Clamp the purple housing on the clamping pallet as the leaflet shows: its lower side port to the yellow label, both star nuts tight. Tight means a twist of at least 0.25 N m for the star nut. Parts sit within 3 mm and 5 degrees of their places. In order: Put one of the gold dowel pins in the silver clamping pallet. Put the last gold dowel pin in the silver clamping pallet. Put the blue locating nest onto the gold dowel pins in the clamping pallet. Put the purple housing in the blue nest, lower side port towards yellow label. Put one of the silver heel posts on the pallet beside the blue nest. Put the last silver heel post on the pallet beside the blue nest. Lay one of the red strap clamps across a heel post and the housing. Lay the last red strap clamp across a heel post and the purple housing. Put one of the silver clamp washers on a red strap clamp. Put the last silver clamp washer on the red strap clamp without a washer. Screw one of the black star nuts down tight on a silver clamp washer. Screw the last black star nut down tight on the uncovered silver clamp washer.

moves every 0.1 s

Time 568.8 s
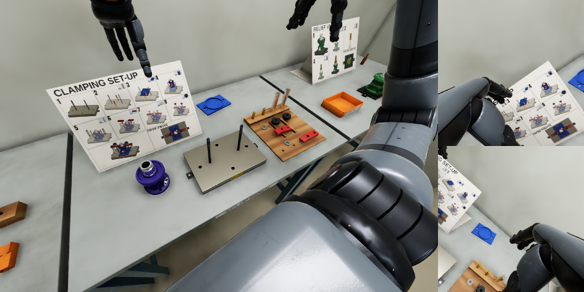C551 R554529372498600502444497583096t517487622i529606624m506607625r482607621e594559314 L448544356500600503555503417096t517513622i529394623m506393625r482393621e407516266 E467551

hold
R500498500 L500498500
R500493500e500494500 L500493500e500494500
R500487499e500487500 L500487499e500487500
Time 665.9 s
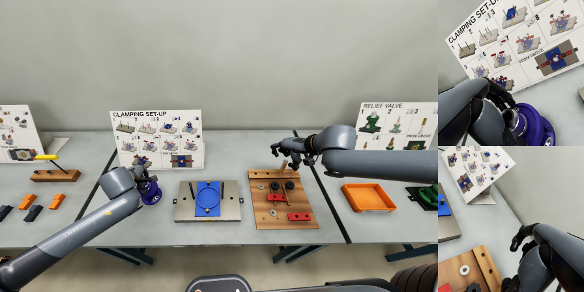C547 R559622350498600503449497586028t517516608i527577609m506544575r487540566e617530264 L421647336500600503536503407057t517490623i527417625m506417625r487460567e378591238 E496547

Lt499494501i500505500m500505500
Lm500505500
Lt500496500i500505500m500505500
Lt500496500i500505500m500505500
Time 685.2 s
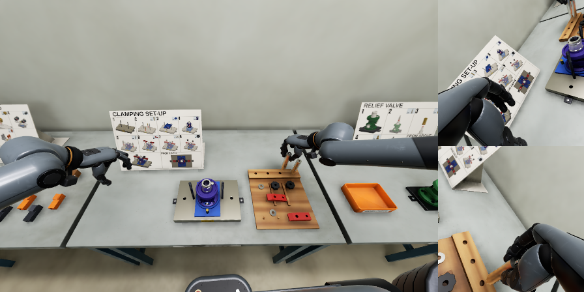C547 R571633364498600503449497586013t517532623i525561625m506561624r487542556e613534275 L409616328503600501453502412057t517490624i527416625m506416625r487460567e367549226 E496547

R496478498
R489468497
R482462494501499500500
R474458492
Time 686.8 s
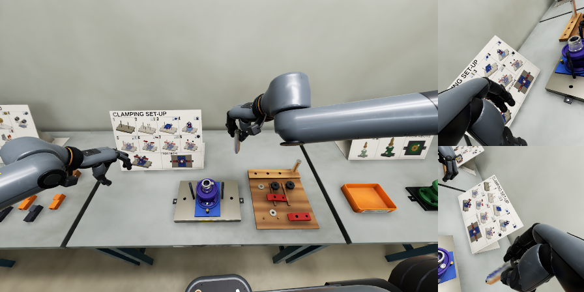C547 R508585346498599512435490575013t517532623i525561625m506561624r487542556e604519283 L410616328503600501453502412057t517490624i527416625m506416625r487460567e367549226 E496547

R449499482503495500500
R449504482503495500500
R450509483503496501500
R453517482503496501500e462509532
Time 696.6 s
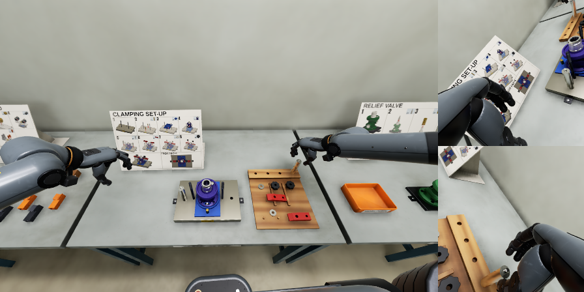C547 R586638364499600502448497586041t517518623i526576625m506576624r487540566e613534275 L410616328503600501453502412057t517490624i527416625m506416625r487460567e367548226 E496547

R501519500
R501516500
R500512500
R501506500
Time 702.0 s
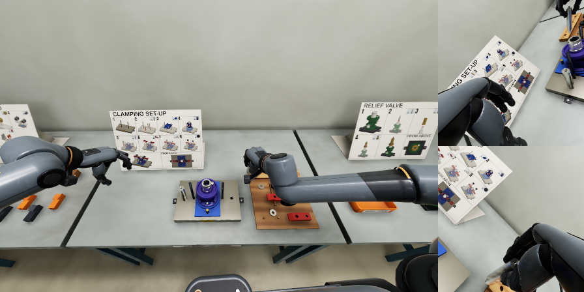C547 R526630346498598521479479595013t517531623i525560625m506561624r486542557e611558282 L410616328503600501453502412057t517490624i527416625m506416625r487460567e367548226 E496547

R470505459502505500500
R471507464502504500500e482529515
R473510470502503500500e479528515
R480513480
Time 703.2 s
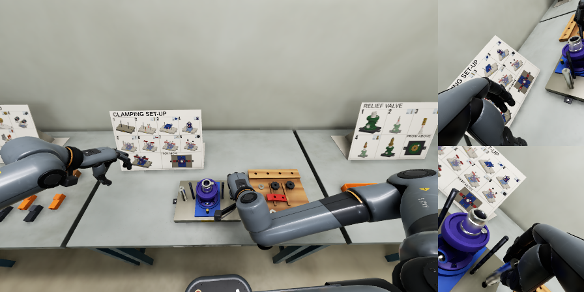C547 R510639328499597526486475596013t517531623i525560625m506561624r486542557e601577288 L410616328503600501453502412057t517490624i527416625m506416625r487460567e367548226 E496547

R500504499
R500502498
R500501498
R500500497
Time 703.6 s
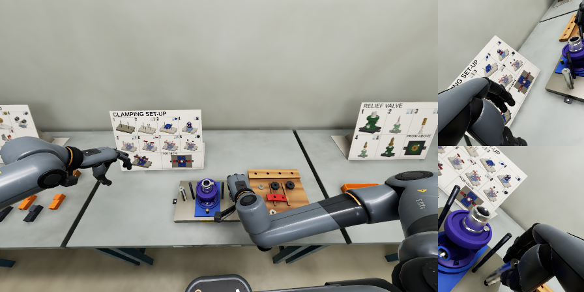C547 R510641327499597526486475596013t517531623i525560625m506561624r486542557e600578288 L410616328503600501453502412057t517490624i527416625m506416625r487460567e367548226 E496547

R500500497
R500500498
R500501499498500500500
R500501503495500500500
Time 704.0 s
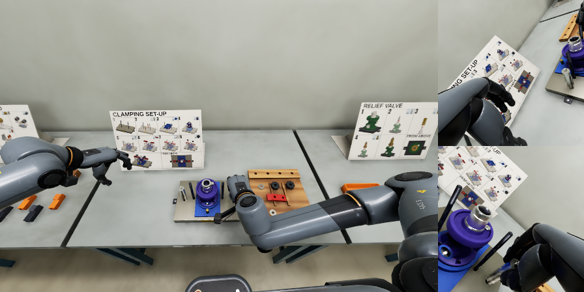C547 R510641326499597525486476596013t517531623i525559625m506561624r486542557e600578288 L410616328503600501453502412057t517490624i527416625m506416625r487460567e367548226 E496547

R500501508492500500500
R501503511489500500500e499488507
R501505511489500500500
R501505508493500499500
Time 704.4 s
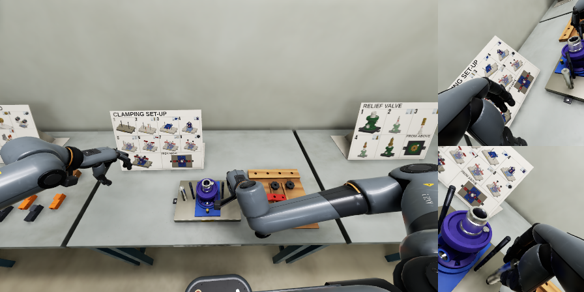C547 R509641330498599511486488598013t517530623i525559625m506560624r486542557e600574291 L410616328503600501453503412057t517490624i527416625m506416625r487460567e367548227 E496547

hold
R502506501
R502506500499500500500
hold
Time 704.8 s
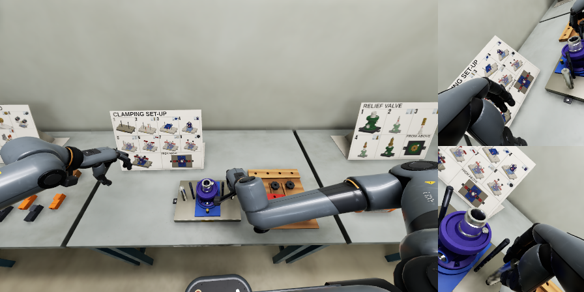C547 R509641331499600509486490599013t517530623i525559625m506560624r486542557e600573292 L410616328503600501453502412057t517490624i527416625m506416625r487460567e367548227 E496547

hold
R502505499
R502503498
R503503500
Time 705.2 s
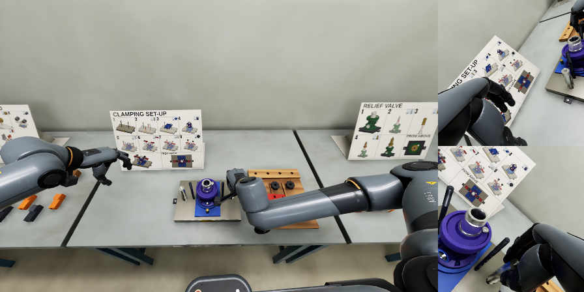C547 R510641330499600509486491599013t517530623i525559625m506560624r486542557e600573291 L410616328503600501453502412057t517490624i527416625m506416625r487460567e367548227 E496547

R504504502
R502504503
R499504503t504522492i499489495m500490496
R497504501
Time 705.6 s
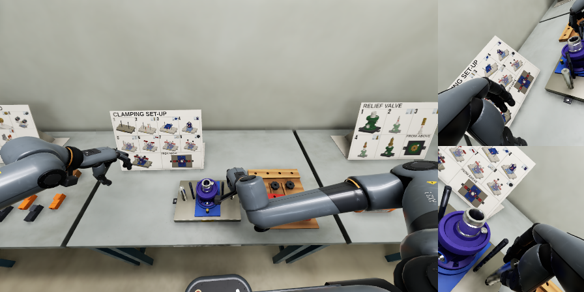C547 R509641331499600509486491599013t517531623i525559624m506560624r486542557e600573291 L410616328503600501453502412057t517490624i527416625m506416625r487460567e367548227 E496547

R498504499
R501504497
R504505497
R504506500
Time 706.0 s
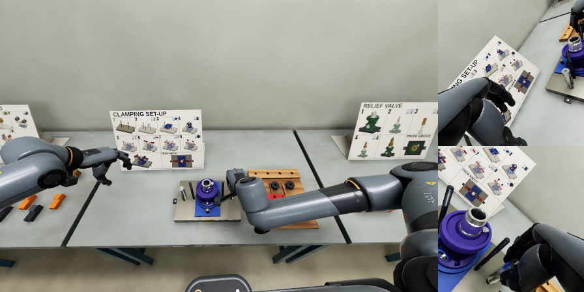C547 R510641330499600509486491599013t517530623i525559624m506560624r486542557e600573291 L410616328503600501453502412057t517490624i527416625m506416625r487460567e367548227 E496547

R502508502
hold
R501508501
hold
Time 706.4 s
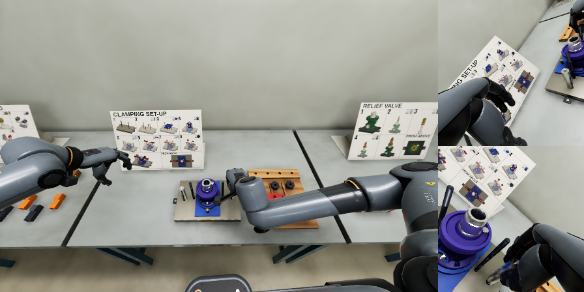C547 R509641331498600509485490598012t517530623i525559624m506560624r486542557e600573291 L410616328503600501453503412057t517490624i527416625m506416625r487460567e367548227 E496547

hold
R502505501
R502502501
R502501501
hold
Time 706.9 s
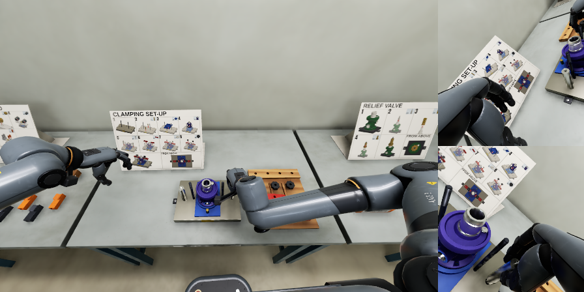C547 R510641331499600509486491599013t517531623i525559624m506560624r486542557e600573291 L410616328503600501453502412057t517490624i527416625m506416625r487460567e367548227 E496547

hold
hold
R500500500
R500497500
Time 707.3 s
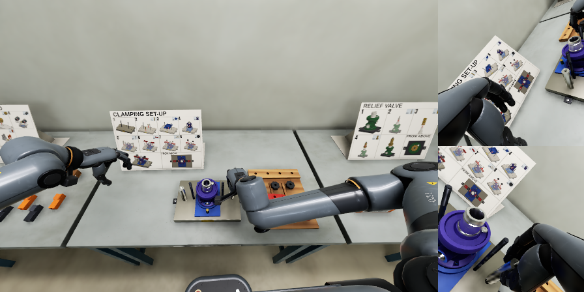C547 R510641331499600509486491599013t518530623i525559624m506560624r486542557e601573291 L410616328503600501453502412057t517490624i527416625m506416625r487460567e367548227 E496547

R500492500
R500488500
R499487500t502522493e500492503
R499488499e500491504
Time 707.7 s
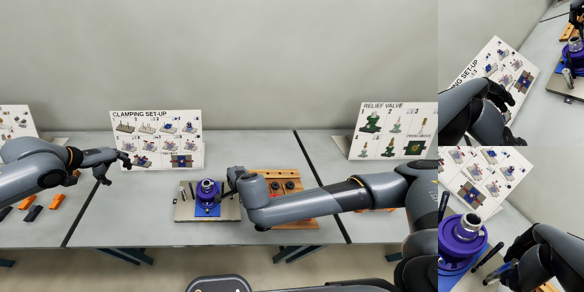C547 R510637331499600509486491599013t518530623i525560624m506560624r486542557e601571291 L410616328503600501453502412057t517490624i527416625m506416625r487460567e367548226 E496547

R499492500e500496502
hold
R500499500
hold
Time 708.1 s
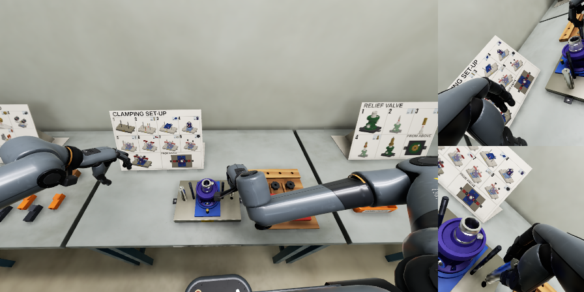C547 R510635331499600509486491599013t517531623i525560624m506560624r486542557e601570291 L410616328503600501453502412057t517490624i527416625m506416625r487460567e367548226 E496547

R501500498501500500500
R501503493508500499500
R502506487514500498500
R501507490510500499500
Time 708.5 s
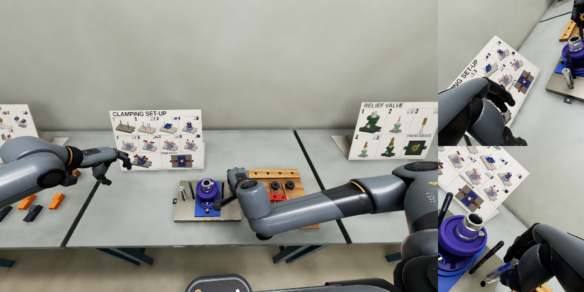C547 R510636328501598520486481597013t517531623i525560624m506560624r486542557e601574290 L410616328503600501453502412057t517490624i527416625m506416625r487460567e367548226 E496547

R500506496
R500505500
R500505501
R500504500
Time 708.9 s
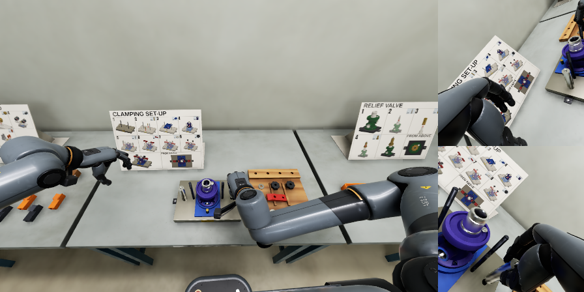C547 R510639327501597522486478597013t517531623i525559624m506560624r486542557e600576289 L410616328503600501453502412057t517490624i527416625m506416625r487460567e367548226 E496547

R500502499
R500501498501500500500
R500501498
R500501497
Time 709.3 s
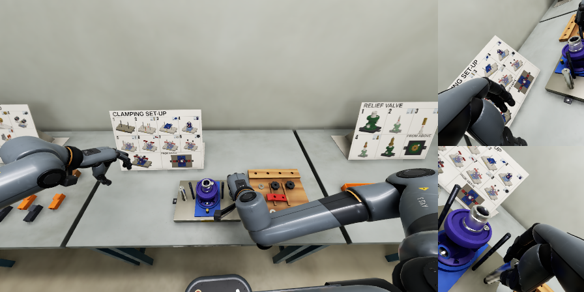C547 R510640327500597523486477596013t517531623i525559624m506560624r486542557e600577289 L410616328503600501453502412057t517490624i527416625m506416625r487460567e367548226 E496547

R500501497t501522492
R500500497499500500500e499497502
R500500499497500500500
R500500503495500500500
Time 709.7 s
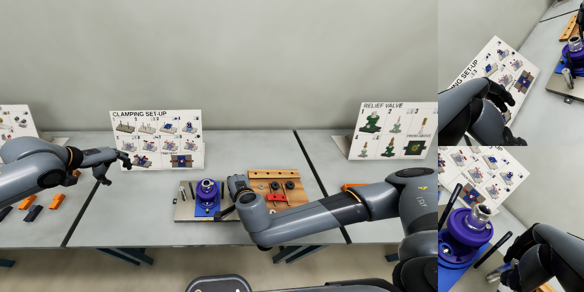C547 R510641326500598521486479597013t517531623i525559624m506560624r486542557e600576289 L410616328503600501453502412057t517490624i527416625m506416625r487460567e367548226 E496547

R500501507492500500500
R500502510490500500500
R500501512490500500500
R500500507493500500500
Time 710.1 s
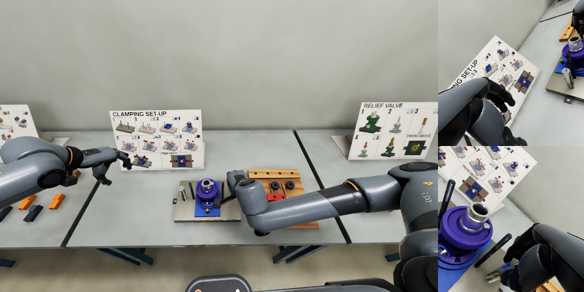C547 R510642330500600508486492599013t517531623i525559624m506561624r486542557e600573291 L410616328503600501453502412057t517490624i527416625m506416625r487460567e367548226 E496547

R500499502
hold
hold
R500501502498500500500
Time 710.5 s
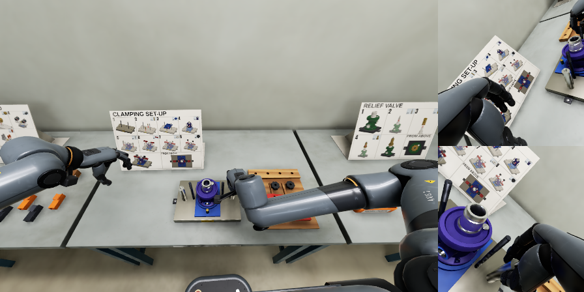C547 R510642331500600505486495599013t516531623i525559624m506561624r486542557e600573292 L410616328503600501453502412057t517490624i527416625m506416625r487460567e367548226 E496547

R500503504497500500500
R500504504498500500500
R500504501
hold
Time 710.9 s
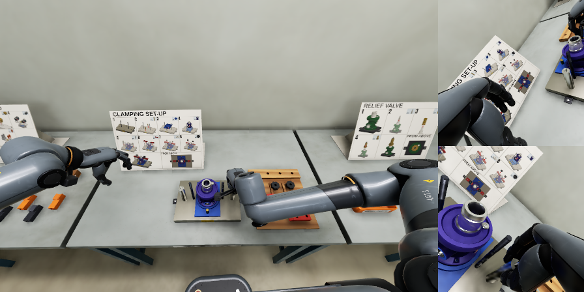C547 R510644332500600502486498599013t516531623i525559624m506561624r486542557e599573292 L410616328503600501453502412057t517490624i527416625m506416625r487460567e367548226 E496547

hold
R500499500
hold
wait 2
Rt502511497i500494499m500494498
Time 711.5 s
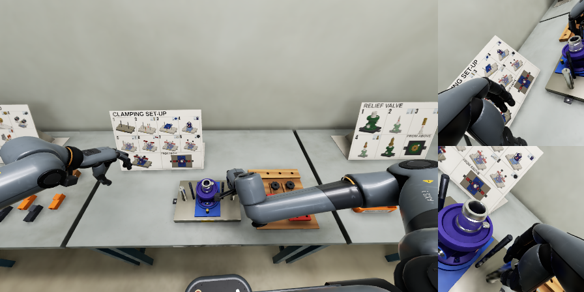C547 R510645332500600502486498599013t516531623i525559624m506561624r486542557e599573292 L410616328503600501453502412057t517490624i527416625m506416625r487460567e367548226 E496547

Rt501500500i500499500m500499500
Rt500499500i500501500m500501500
Rt499499500i500502500m500502500
Rt499499499i500502499m500502499
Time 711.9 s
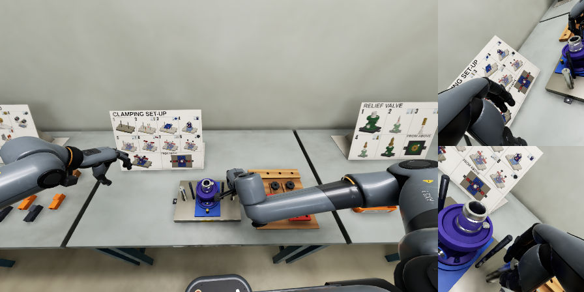C547 R510644332500600502486498599017t517528624i525561624m506562625r486542557e599573292 L410616328503600501453502412057t517490624i527416625m506416625r487460567e367548226 E496547

R501500500t500498500i500503500m500503500
Rt500492500i501509500m500509500r500499504
Rt501488500i501513501m500512500r500498506
Rt500492500r500498507
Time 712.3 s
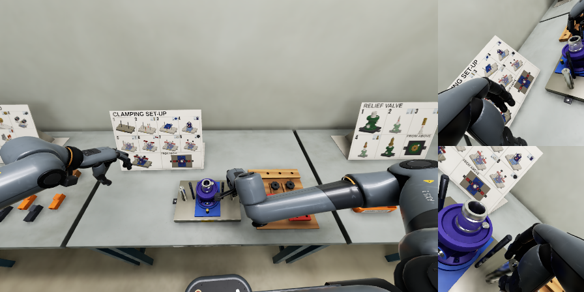C547 R510644332500600502486498599032t516521624i526570625m506571625r487541560e599573292 L410616328503600501453502412057t517490624i527416625m506416625r487460567e367548226 E496547

Rr500499505
Rr500500504
hold
hold
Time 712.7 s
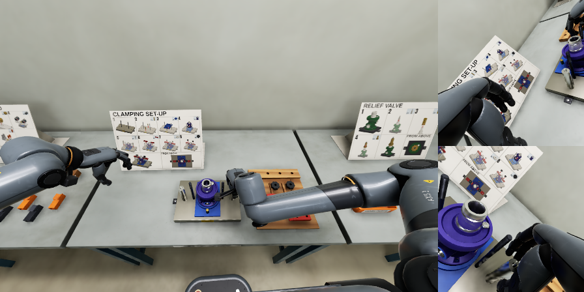C547 R510645332500600502486498599041t516517623i526575625m506576625r487540566e599573292 L410616328503600501453502412057t517490624i527416625m506416625r487460567e367548226 E496547

Rr500500501
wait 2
R500491499t500498500i500503500m500502500
R501481499
R510474500m500502500e510480497
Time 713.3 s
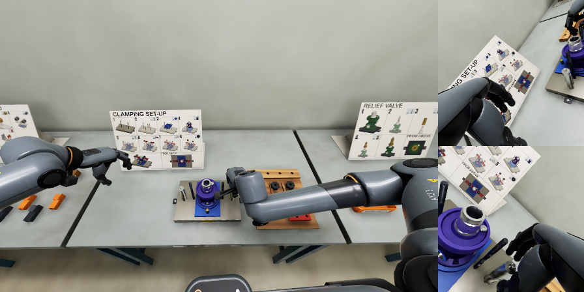C547 R510640332500600502486498599044t516516623i526577625m506577625r487540567e600571292 L410616328503600501453502412057t517490624i527416625m506416625r487460567e367548226 E496547

R521472502e517473490
R534478506500501500500e525470479
R546487509500502500500e530469468
R551494511500502500500e526471465
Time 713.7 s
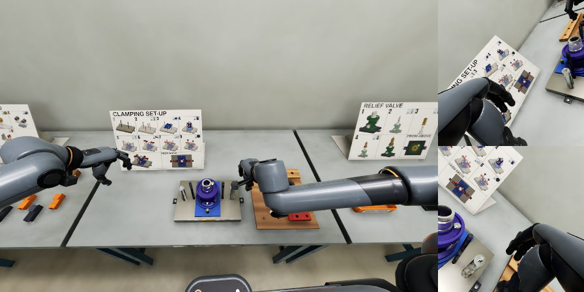C547 R525631334500600503487497599046t516516623i526578625m506578625r487540567e611558283 L410616328503600501453502412057t517490624i527416625m506416625r487460567e367548226 E496547

R552500512500502500500e522472467
R552503511500502500500
R551504508500502500500
R549507499501503500500
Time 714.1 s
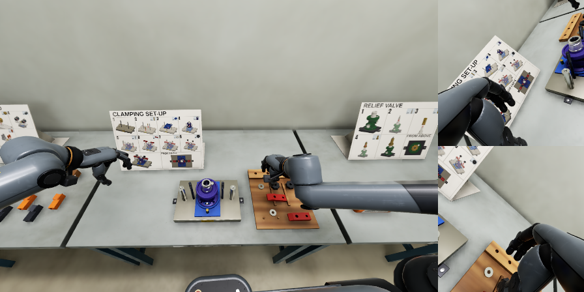C547 R548632338500600503490497599046t516516623i526578625m506578625r487540567e618547268 L410616328503600501453502412057t517490624i527416625m506416625r487460567e367548226 E496547

R546511487501503500500
R540513475501503500500
R533515466
R529518460500502500500
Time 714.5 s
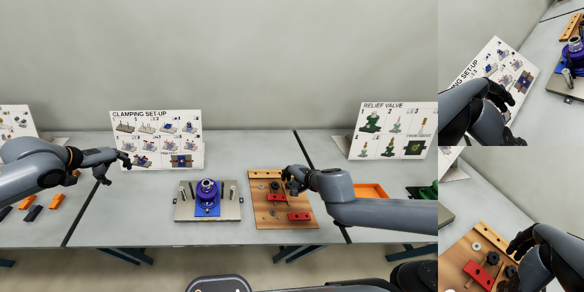C547 R565637329500600504494496600046t516516623i526578625m506578625r487540567e621538253 L409616328503600501453502412057t517490624i527416625m506416625r487460567e367548226 E496547

R526520461500502500500
R524523467
R521526475500501501500
R514523486
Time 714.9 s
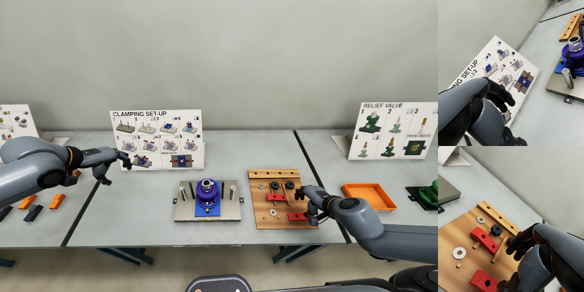C547 R576647314500600505496495600046t516516623i526578625m506578625r487540567e621535248 L410616328503600501453502412057t517490624i527416625m506416625r487460567e367548227 E496547

R507517495
R502509499
hold
hold
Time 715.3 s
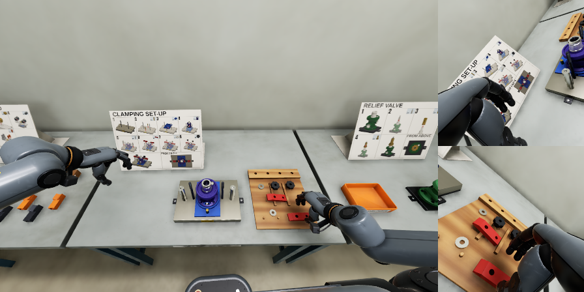C547 R578652312500600505496495600046t516516623i526578625m506578625r487540567e621537249 L410616328503600501453502412057t517490624i527416625m506416625r487460567e367548226 E496547

hold
hold
hold
R501500501
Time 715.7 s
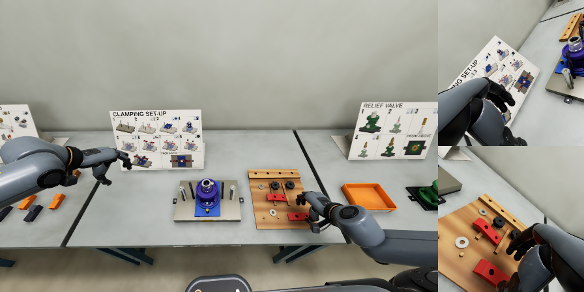C547 R578652312500600505497495600046t516516623i526578625m506578625r487540567e621537249 L410616328503600501453502412057t517490624i527416625m506416625r487460567e367548226 E496547

hold
hold
hold
R500509499
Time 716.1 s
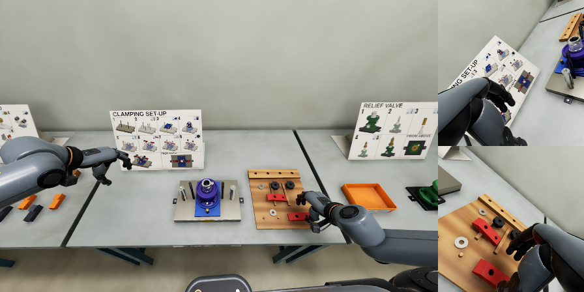C547 R578652313500600505497495600046t516516623i526578625m506578625r487540567e621537249 L410616328503600501453502412057t517490624i527416625m506416625r487460567e367548227 E496547

R501518498499501500500
R501521498
R501521498499500500500
R501517499
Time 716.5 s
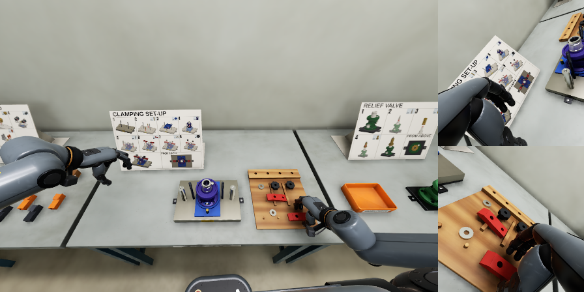C547 R578661311500600503497497600046t516516623i526578625m506578625r487540567e622544251 L410616328503600501453502412057t517490624i527416625m506416625r487460567e367548226 E496547

R500512499
R499506500
hold
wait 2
Rt500506500i499495500m500495500
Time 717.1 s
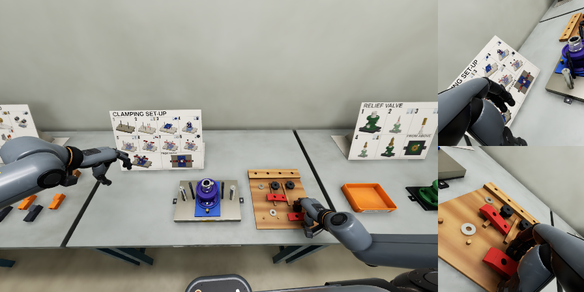C547 R578664312500600503497497600046t516516623i526578625m506578625r487540567e622547253 L410616328503600501453502412057t517490624i527416625m506416625r487460567e367548226 E496547

hold
Ri499494500m500495500
Rt500504500i499494500m500495500
Rt500504500i499494500m500495500
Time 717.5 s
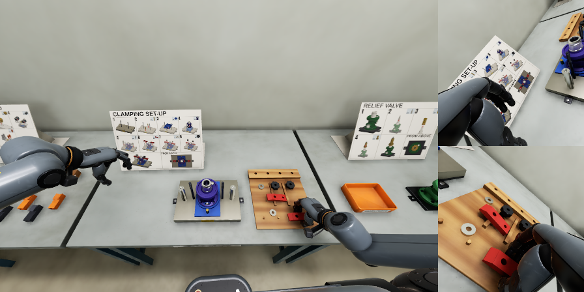C547 R578664312500600503497497600033t516521624i526571625m506572625r487540567e622547253 L410616328503600501453502412057t517490624i527416625m506416625r487460567e367548226 E496547

Ri499494500m500495500
Rt500504500i499494500m500495500
Rt500504500i500498500m500495500
Rt501500500m500498500
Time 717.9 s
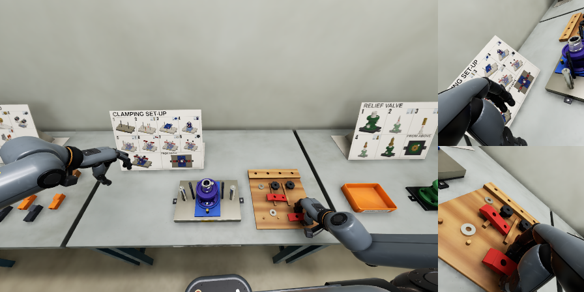C547 R578664312500600503497497600025t516524624i525566625m506566625r487540567e622547253 L410616328503600501453502412057t517490624i527416625m506416625r487460567e367548226 E496547

Rt501509498i499493498m500496498r500500499
R501500499t502519494i499488496m500492496r500500497
Rt503527491i499485495m500489495
R500500500r500500497
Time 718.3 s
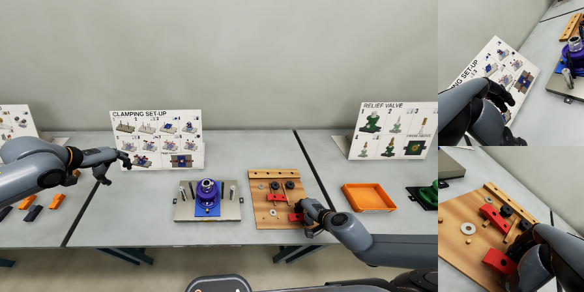C547 R579664311500600503497497600022t517526623i525565625m506565624r487540564e622547252 L410616328503600501453502412057t517490624i527416625m506416625r487460567e367548226 E496547

Ri499485496m500489496r500500497
R499498500t503525492r500500497
R499495500r500500497
R500490500
